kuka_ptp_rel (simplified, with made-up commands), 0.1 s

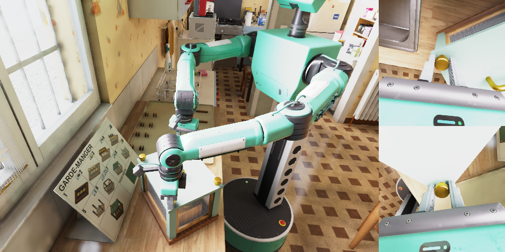R joints 88 1 -98 66 -89 82 -164, 651 90 216, 1 0 -100, 75 -66 0, 26. L joints 87 26 -96 38 -86 83 164, 809 351 221, 0 1 -100, -47 -88 -1, 26. Torso joints 848. Base. Camera 982 802 837, -37 -74 -56, -91 42 4

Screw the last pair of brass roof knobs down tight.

R: PTP_REL {A1 0.03, A2 -0.10, A3 -0.05, A4 -0.11, A5 0.02, A6 0.12, A7 8.28}
R: GRIP(0.5)
L: PTP_REL {A1 -0.03, A2 0.23, A3 0.14, A4 0.32, A5 -0.15, A6 -0.04, A7 -8.17}
L: GRIP(0.5)
